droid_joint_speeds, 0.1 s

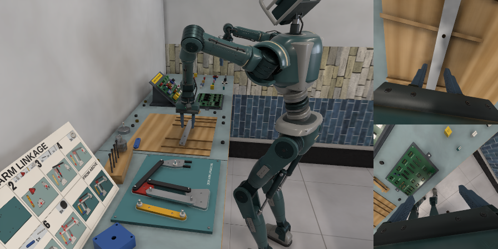R joints 88 43 -75 80 -94 104 -143, 537 -266 240, 0 0 -100, 0 -100 0, 110. L joints -57 136 16 113 -83 37 -10, 386 316 45, 1 1 -100, 87 49 1, 42. Torso joints 428. Base. Camera -450 1315 652, 58 -69 -42, -77 -64 -1

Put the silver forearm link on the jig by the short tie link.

[0.00, 0.01, 0.00, 0.00, 0.00, 0.00, 0.00, 0.00, -0.12, 0.01, -0.02, -0.05, -0.08, -0.09, 0.03, 0.62, 0.000, 0.000, 0.000, 0.00]
